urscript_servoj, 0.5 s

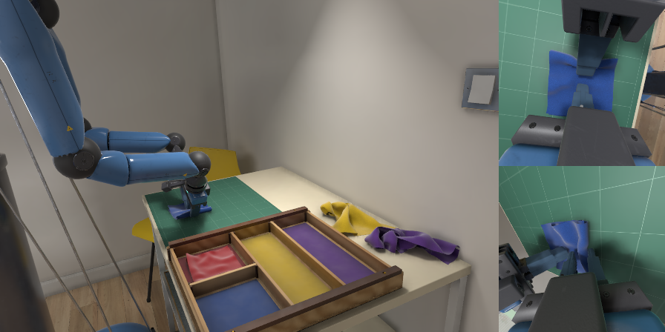R joints -17 2 77 32 -73 6, 415 9 815, -3 53 -85, 5 -85 -53, 24. L joints -10 -1 83 24 -78 -85, 413 65 812, 0 -41 -91, -100 1 0, 0. Torso joints 797. Base. Camera 195 -1021 1286, 37 88 -31, 91 -41 -7
servoj([-0.3027, 0.0425, 1.3426, 0.5640, -1.2822, 0.1108]) # right
rq_move(190) # right
servoj([-0.1759, -0.0211, 1.4493, 0.4214, -1.3691, -1.4756]) # left
rq_move(255) # left
set_torso([0.797])
set_base([0.000, 0.000, 0.0000])

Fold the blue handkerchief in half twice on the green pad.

servoj([-0.2749, 0.0417, 1.3178, 0.6478, -1.2698, 0.0490]) # right
servoj([-0.1760, -0.0193, 1.4411, 0.4215, -1.3639, -1.4777]) # left
set_base([0.000, 0.000, 0.0001])
